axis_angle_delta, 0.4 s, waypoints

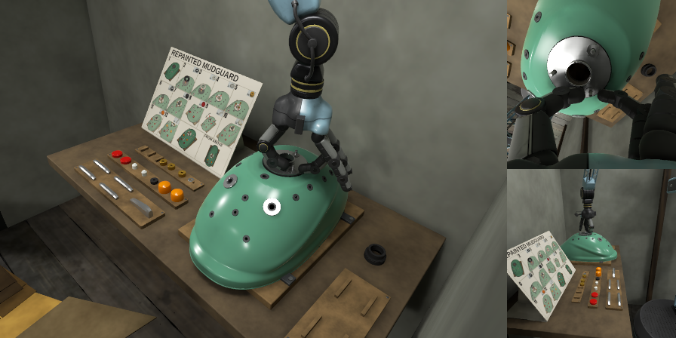R 689 -163 201, 0 -1 -100, 50 -87 0, 19, tips 0 -23 158, 30 114 166, 0 20 160, -30 113 166. Base. Camera 148 -490 626, 64 52 -57, 66 -74 7

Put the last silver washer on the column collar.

position: 0.0 0.0 0.7; rotation: 0.00 0.01 -1.00 0.5; gripper: 2.0; thumb: 0.0 0.0 0.0; index: 0.0 1.0 -0.8; middle: 0.0 0.1 0.0; ring: 0.0 1.1 -0.8
base: 0.0 0.0 0.0
